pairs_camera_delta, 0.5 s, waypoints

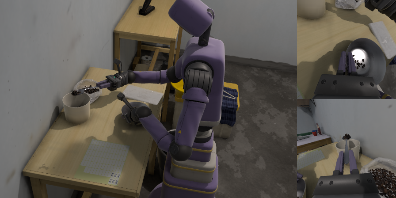R -220 -62 1529, -72 26 -65, -68 -47 57, 13. L -103 73 1471, -46 8 88, 75 -50 44, 5. Camera 951, 7 -81 -59

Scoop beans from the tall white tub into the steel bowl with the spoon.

R: position x=+0 y=-2 z=-1 grip=-3 | L: position x=+0 y=+0 z=+1 rotation rx=+0.1 ry=+0.2 rz=+0.6 grip=-1
